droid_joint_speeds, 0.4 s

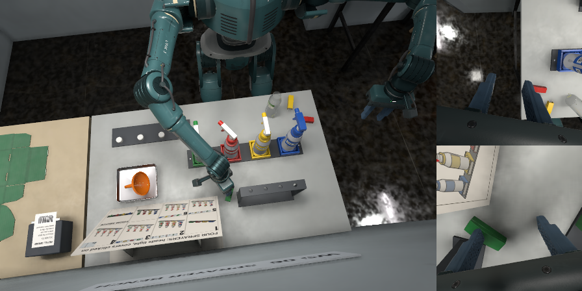R joints 90 16 -134 68 -72 45 108, 552 -143 29, 9 5 -100, -88 -46 -10, 79. L joints 106 76 -103 109 -88 83 18, 434 375 254, 14 -4 -99, -26 -97 0, 40. Torso joints 439. Base. Camera 749 -167 1021, -34 3 -94, 13 99 -1

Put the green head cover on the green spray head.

[0.01, -0.05, 0.00, -0.01, 0.03, 0.10, 0.01, 0.45, 0.00, 0.00, 0.00, 0.00, 0.00, 0.00, 0.00, 0.63, 0.000, 0.000, 0.000, 0.000]
